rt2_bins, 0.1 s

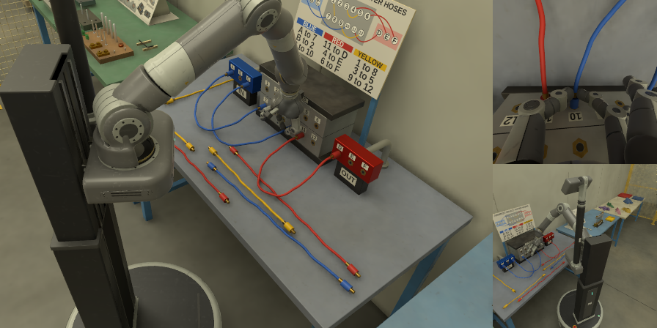R 549 384 89, 8 21 -97, -53 84 14, 3, tips 0 -14 175, 30 94 176, 0 13 176, -30 106 172. Base. Camera 228 -830 1026, 11 73 -67, 99 -10 5

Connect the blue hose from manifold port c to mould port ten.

0 130 129 128 128 128 128 255 128 128 128 128 128 128 128 128 128 128 128 128 128 128 128
